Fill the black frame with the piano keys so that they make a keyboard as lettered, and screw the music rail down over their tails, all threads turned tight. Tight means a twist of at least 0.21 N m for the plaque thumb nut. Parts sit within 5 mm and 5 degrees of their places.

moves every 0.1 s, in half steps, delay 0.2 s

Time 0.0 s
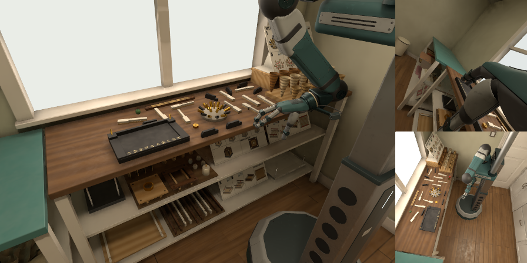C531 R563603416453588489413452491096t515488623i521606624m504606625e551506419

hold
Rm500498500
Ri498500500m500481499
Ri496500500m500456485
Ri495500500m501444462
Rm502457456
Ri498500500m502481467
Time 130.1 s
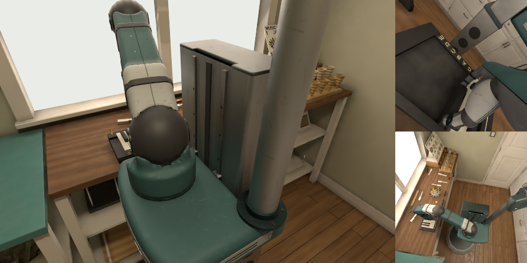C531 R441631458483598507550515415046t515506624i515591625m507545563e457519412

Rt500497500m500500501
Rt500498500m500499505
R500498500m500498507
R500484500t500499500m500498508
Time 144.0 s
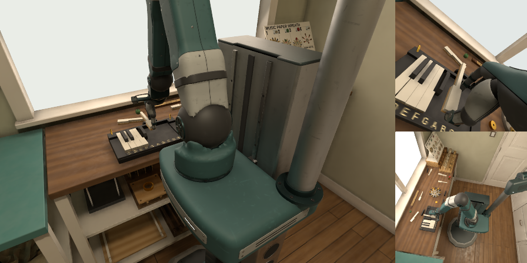C531 R455614447496600497462501593031t515514624i515576626m507544563e489483387

R500518500
R498538499
R497544501501502503500
R497538501
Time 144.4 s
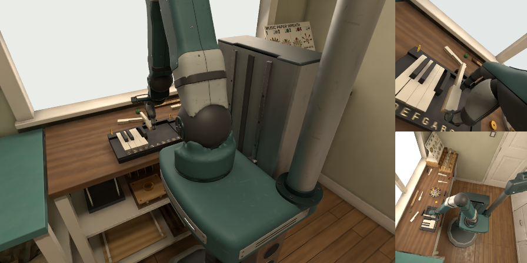C531 R455616447496600497462501593031t515514624i515576626m507544563e487485390

R498522499
hold
hold
hold
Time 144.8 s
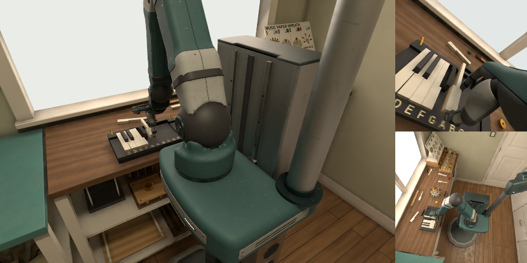C531 R454623447495600497463501593031t515514624i515576626m507544563e485488395

R502522501501498498500
R502540501
R498534503
R497516505
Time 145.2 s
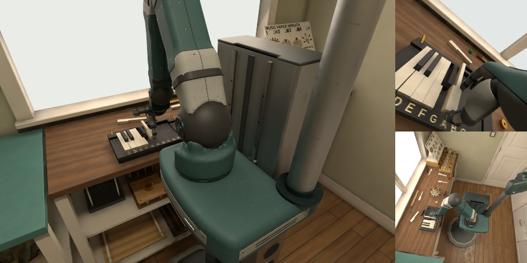C531 R454627447496600497462501593031t515514624i515576626m507544563e483491399

R499514502
R498516499
R493512496499500502500
R486506491
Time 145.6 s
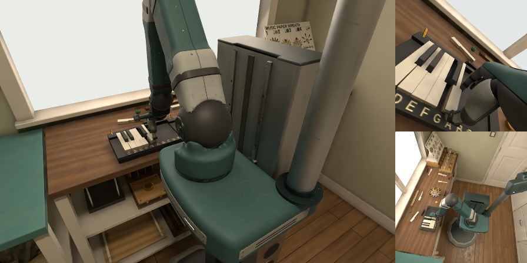C531 R454631448496600497462501592031t515514624i515576626m507544563e481494403

R489502491499500502500
R493502493499500502500t500510499i501490498
Rt500503500i500497500
Rt501499500i500501500
